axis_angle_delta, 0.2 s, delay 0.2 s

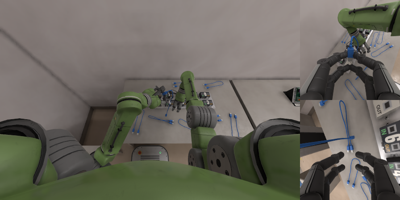R 428 -202 139, -44 17 -88, 83 -29 -47, 27, tips 18 -22 147, 18 21 146, -18 21 146, -18 -21 146. L 389 -60 388, 55 -51 -66, -81 -51 -29, 9, tips 18 13 146, 18 -12 146, -18 -5 145, -18 5 145. Base. Head 0 60. Camera 99 0 852, 49 0 -87, 0 -100 0

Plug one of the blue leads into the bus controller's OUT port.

right position: 0.2 1.6 -0.3; rotation: 0.30 -0.67 0.68 9.6; gripper: 2.7; thumb: 0.0 0.0 0.0; index: 0.0 0.0 0.0; middle: 0.0 0.0 0.0; ring: 0.0 0.0 0.0
left position: 0.3 -2.4 -3.8; rotation: 0.15 0.44 -0.89 5.4; gripper: 0.0; thumb: 0.1 -1.6 -0.7; index: -0.2 2.2 -1.1; middle: 0.0 1.8 -1.0; ring: 0.0 -1.8 -1.0
base: 0.0 0.0 0.0
head: -0.1 0.0
